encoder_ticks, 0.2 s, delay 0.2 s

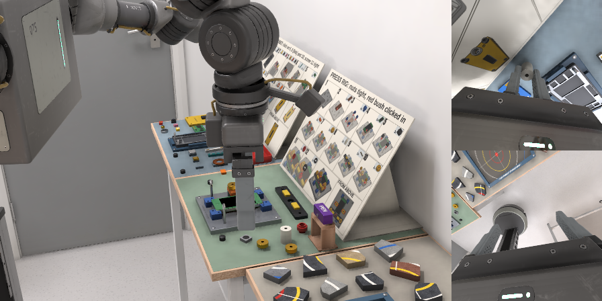R joints -38 141 31 110 -58 29 148, 487 -385 342, 0 0 -100, 0 -100 0, 110. L joints 74 52 -130 27 -49 38 -141, 464 727 31, 0 0 -100, -70 -71 0, 23. Torso joints 824. Base. Camera 495 -1078 699, -4 92 -39, 100 2 -5
1612,3650,2399,3296,1388,2373,3735,110,2887,2638,574,2358,1486,2477,443,23,824,0,0,2048

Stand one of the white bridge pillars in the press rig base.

1613,3649,2399,3297,1388,2373,3735,110,2918,2660,587,2401,1459,2443,431,0,825,0,0,2048
